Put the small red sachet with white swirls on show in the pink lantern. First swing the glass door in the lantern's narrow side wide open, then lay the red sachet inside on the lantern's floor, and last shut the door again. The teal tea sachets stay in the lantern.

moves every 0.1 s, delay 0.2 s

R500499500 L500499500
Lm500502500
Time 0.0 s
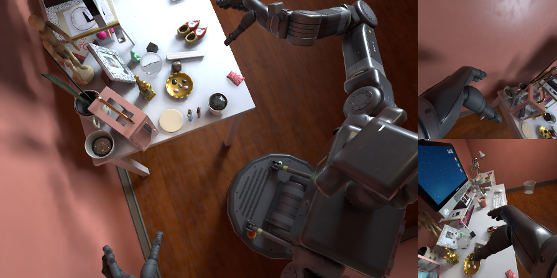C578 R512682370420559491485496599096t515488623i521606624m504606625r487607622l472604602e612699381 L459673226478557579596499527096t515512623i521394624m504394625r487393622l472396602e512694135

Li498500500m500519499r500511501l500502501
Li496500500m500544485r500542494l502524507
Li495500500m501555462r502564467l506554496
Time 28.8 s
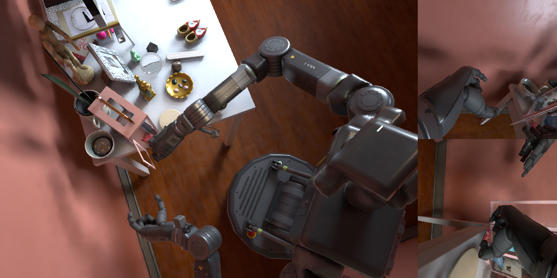C578 R458748300442577525460500408034t515514610i515581611m506543574r490540565l478540559e554711360 L453724246455555570584499554051t515499624i515408625m506456574r490460566l479461559e509720152

R526469505 L506501509499499499500
R528464509 L512504518499498498500
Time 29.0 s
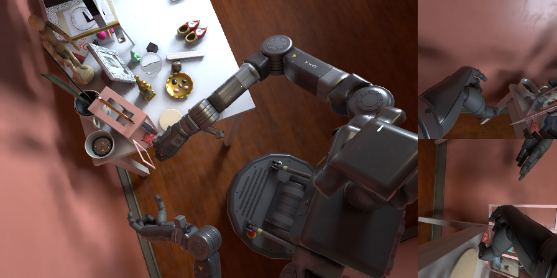C578 R462745299442577525460499408039t515510615i515584616m506543574r490540566l479539559e556711362 L453724246455555570584499554051t515499624i515408625m506456574r490460566l479461559e509720152

R530459515e516478522 L518507530499497497500
R532459518e519475523 L523510538499496496500
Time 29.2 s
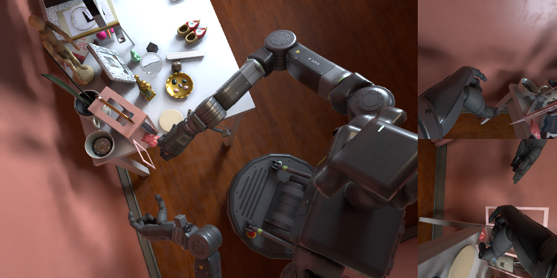C578 R467740299442577525460500408039t515510615i515584616m506543574r490540566l479539559e558709365 L454725247455556570584499554051t515499624i515408625m506456574r490460566l479461559e508721153

R534463524500501500500e527477524 L527512544499495495500
R536470529501503500500e536480524 L529512547499495495500
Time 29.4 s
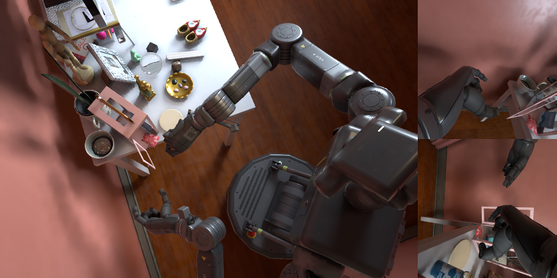C578 R473732302442577525460500408039t515510615i515584616m506543574r490540566l479539559e561705369 L457726252455557569583498556051t515499624i515408625m506456574r490460566l479461559e507727161

R537480535501504501500e545484522 L530512548498495495500
R537489538501505502500e552486520 L528512547498495495500
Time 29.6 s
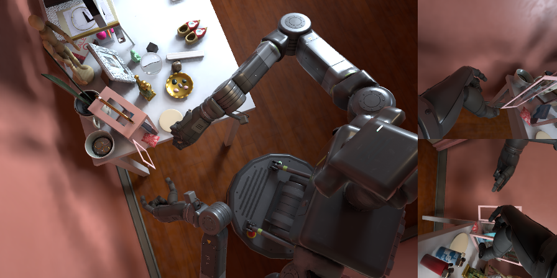C578 R480724306441577525460499409039t515510615i515584616m506543574r490540566l479539559e567700374 L462729261455559567581495559051t515499624i515408625m506456574r490460566l479461559e506734173

R537496541501506502500e558486518 L524514545499495495500
R536497541501506502500e561483514 L518514543499495495500
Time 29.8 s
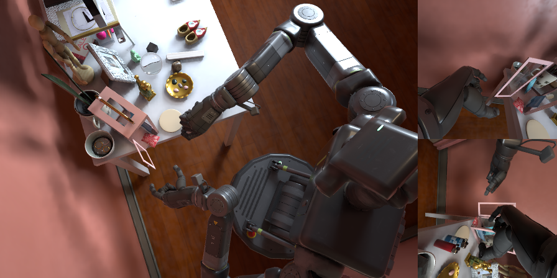C578 R487720313441576528457500410039t515510615i515584616m506543574r490540566l479539559e575696378 L468732270454561565578493562051t515499624i515408625m506456574r490460566l479461559e506739187

R536497541501506502500 L509514539499495496500
R536498540502506502500 L501513536499496496500
